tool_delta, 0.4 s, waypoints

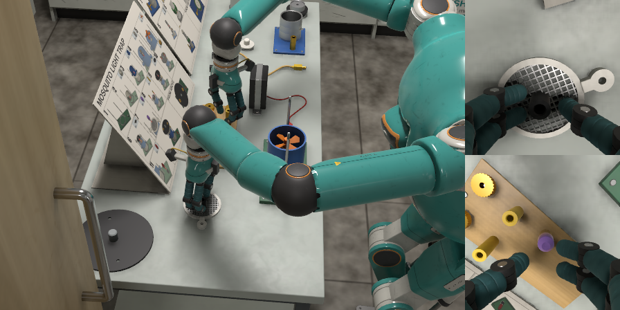R -9 1055 1248, 0 100 0, 64 0 -77, 24, tips 0 -21 146, 12 21 147, -12 20 147. L -62 1119 1015, 0 100 0, 41 0 91, 29, tips 0 23 146, 12 -22 147, -12 -22 147. Base. Camera 1140, 1 69 72, 100 -1 0

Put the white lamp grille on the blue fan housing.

R500501500500500500499t500499500i500500500m500501500 L500500499500500500481t500491500i500508500m500507500 B500500500
